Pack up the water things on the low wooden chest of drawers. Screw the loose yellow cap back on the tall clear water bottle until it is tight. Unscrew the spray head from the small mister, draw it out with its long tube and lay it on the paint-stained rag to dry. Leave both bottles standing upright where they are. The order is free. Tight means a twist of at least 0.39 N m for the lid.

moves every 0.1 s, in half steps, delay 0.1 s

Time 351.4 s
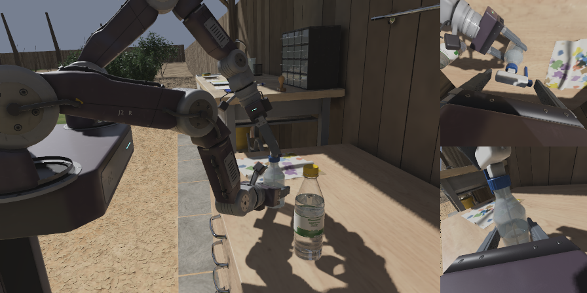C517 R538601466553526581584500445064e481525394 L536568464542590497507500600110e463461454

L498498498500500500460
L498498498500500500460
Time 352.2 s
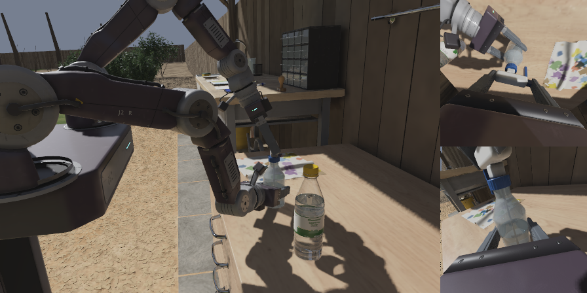C517 R538601466553526581584500445064e481525394 L536568464543590501498500600089e463460453

L494498501500464502500
L494498499500458502500
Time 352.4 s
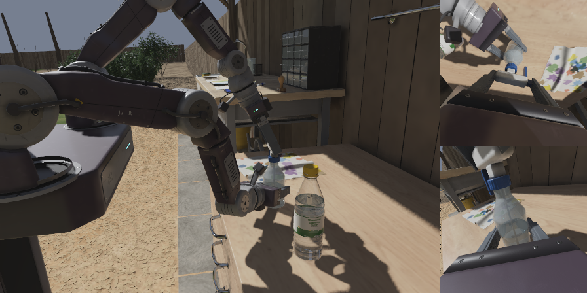C517 R538601466553526581584501445064e481525394 L535568464542591505488500599089e463460451

L494498499500456500500
L496500496500456500500
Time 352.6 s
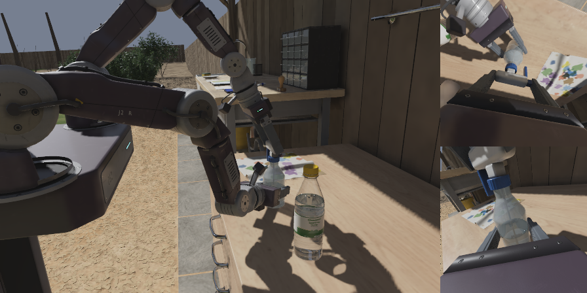C517 R538601466553526581584500445064e481525394 L535568464541591512472500596089e463460449

L496500496498454500500
L494496499500458500500
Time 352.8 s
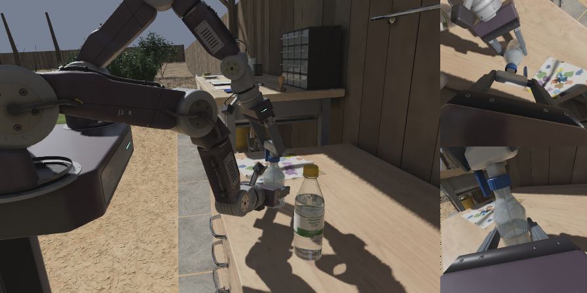C517 R538601465553526581584500445064e481525394 L535568464538591518457500590089e464460447

L496486498
L498480498500494500500
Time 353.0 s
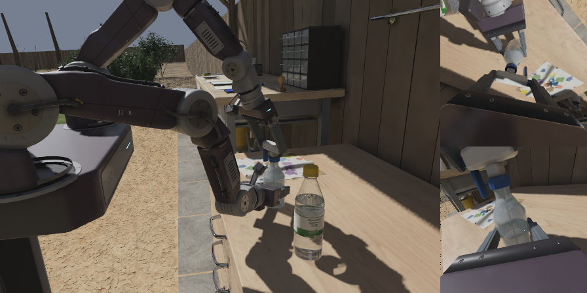C517 R538601465553526581584500445064e481525394 L534566464536591522448500586089e464460445

hold
hold
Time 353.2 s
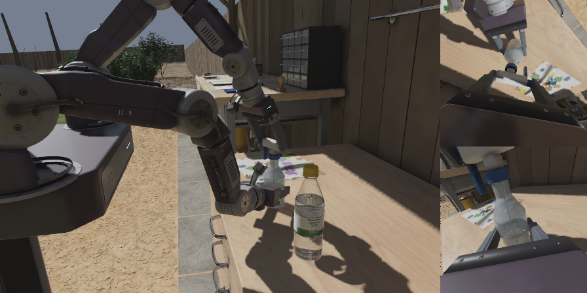C517 R538601465553526581584500445064e481525394 L534565464536591522448500586089e463459445

L500498498
hold
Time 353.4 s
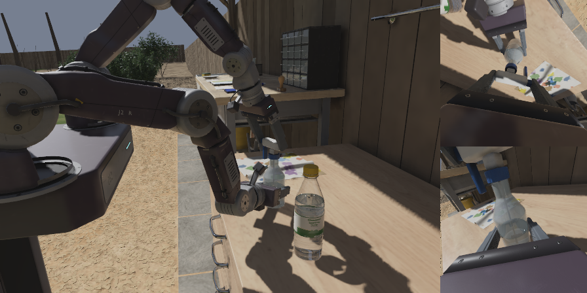C517 R538601465553526581584500445064e481525394 L534565464536591522448500585089e463460445

L498490498
L498468500
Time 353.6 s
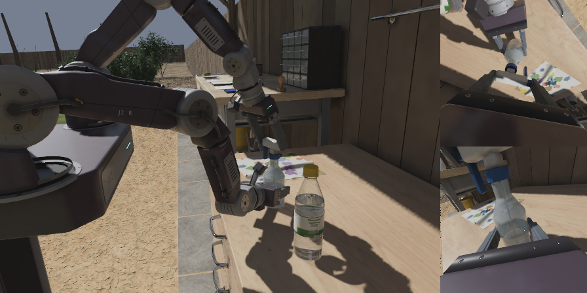C517 R538601466553526581584500445064e481525394 L534565464536591522448500585089e463459445

L498444500
L498422498
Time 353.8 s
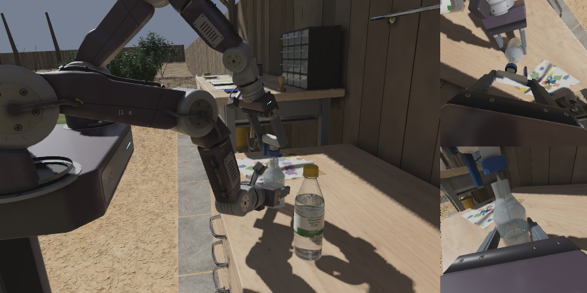C517 R538601466553526581584500445064e481525394 L534559464536591522448500586089e460457445

L498410498
L498404498
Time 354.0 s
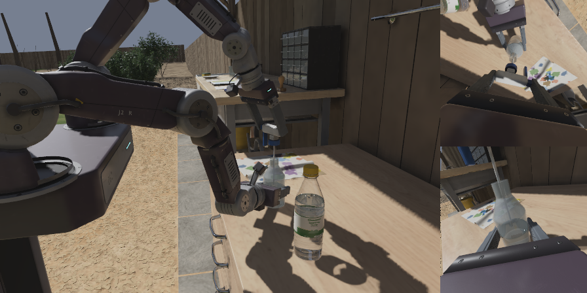C517 R538601466553526581584500445064e481525394 L534550464536591522448500586089e456453445

L500402498
L502400496
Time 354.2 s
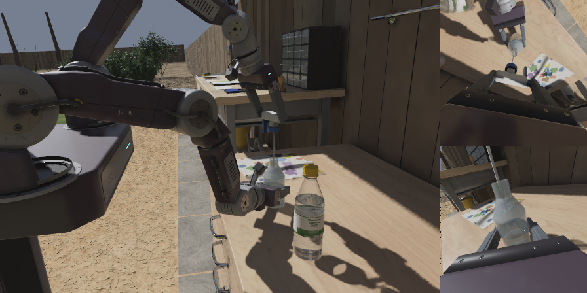C517 R538601466553526581584500445064e481525394 L534539464536591522448500586089e452451444

L497416506493490495500
L486452532478466482500
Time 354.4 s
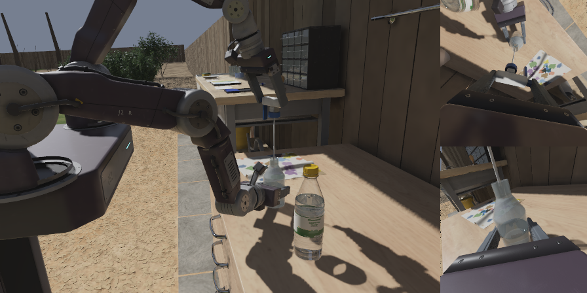C517 R538601466553526581584500445064e481525394 L534530464537591521446502584089e448449445

R498498500500500500540 L474490557463446472500
R498498500500500500540 L466518572452434467500
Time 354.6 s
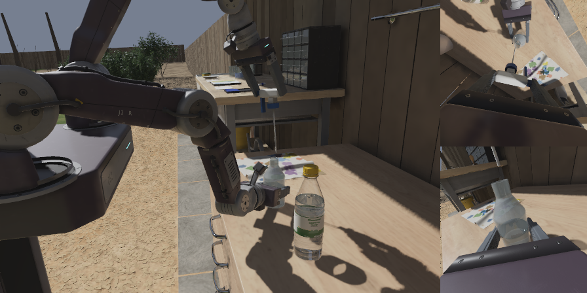C517 R538601466553526581584500445066e481525394 L532529470542589517432519571089e444446447

R498498500500500500540 L464532575448430468500
R500498498500500500513 L466534570448434472500
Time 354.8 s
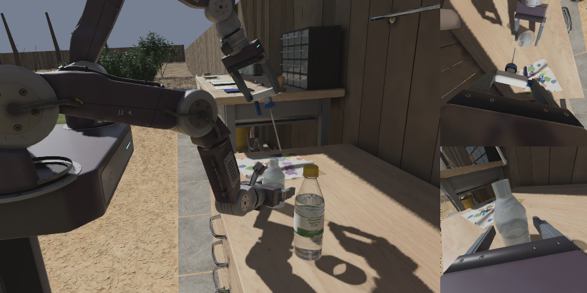C517 R538601466553526581584500445106e481525394 L528532478550586511421540546089e440445451

L468532568449438474500
L471536568449440476500
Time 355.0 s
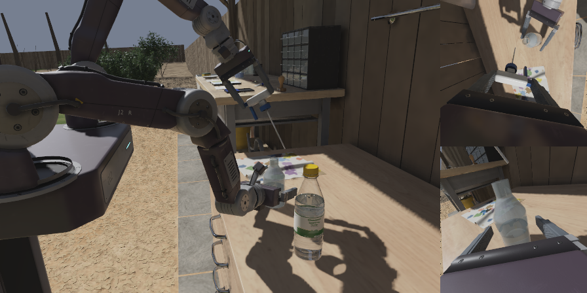C517 R538601466553526581584500445110e481525394 L525536485556583507418554518089e439446455

L474542571447440478500
R490494485 L480552575445438476500
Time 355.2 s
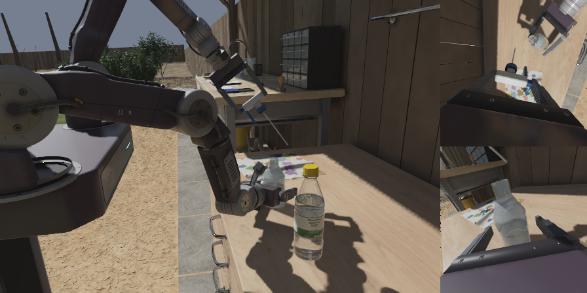C517 R538601465553526581584500445110e481525394 L521542495563578503424562481089e440447461

R478486466 L489564582443434474500
R466478446 L496572587445434474500
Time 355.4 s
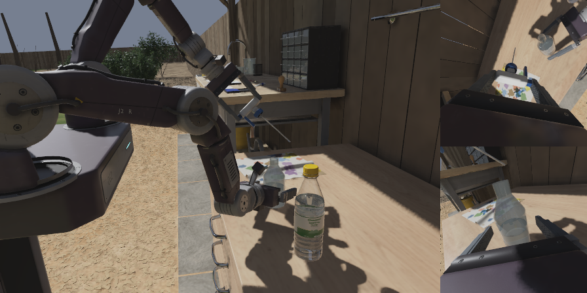C517 R536600462553527581584500445110e482522393 L520548502567574502434562458089e443452469

R458470430 L502576588451438475500
R456452429 L508578588455442475500
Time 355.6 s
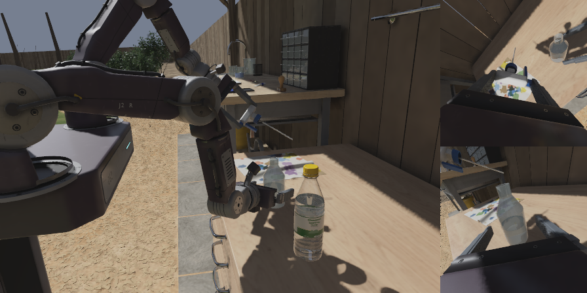C517 R531597455553527581584500445110e484516392 L520557511573568504451556433089e446459479

R458434436 L514580585457444475500
R464418452 L515580581457446473500
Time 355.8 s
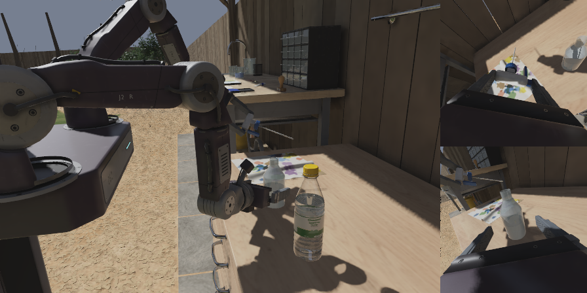C517 R527590448553527580584500445110e486508390 L522566521577563509471547417089e449469488

R474410465 L517582579455450473500
R479416474 L515580579454452471500
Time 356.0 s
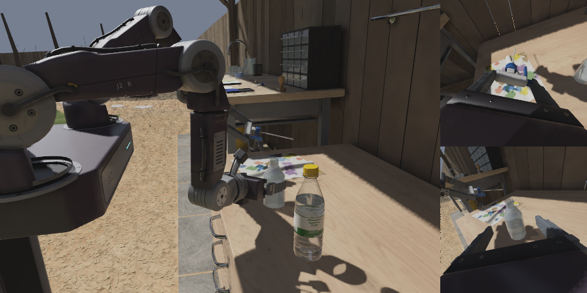C517 R524581444553527580584500445110e486499388 L523575530581557513492534406089e450480495

R484432480 L515578577452454469500
R488458487 L513580565459462473500
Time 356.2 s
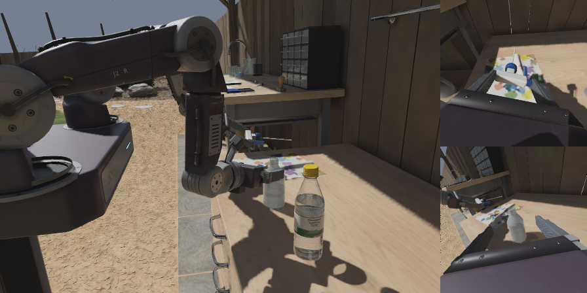C517 R522573442553527580584500445110e485492386 L525584538584551517510516402089e451493501

R495482494 L511582547469474479500
L509570523485486488500
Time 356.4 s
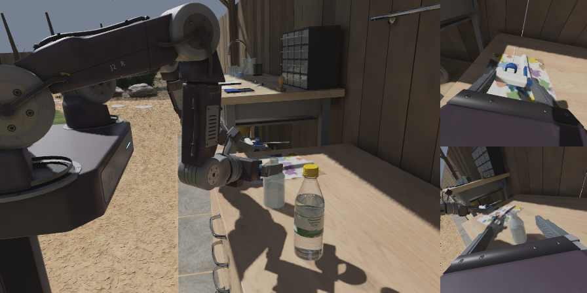C517 R522571442553527581584500445110e484490385 L526593544586547520521503402089e451505503

L507550505495494494500
L504528496500498498500
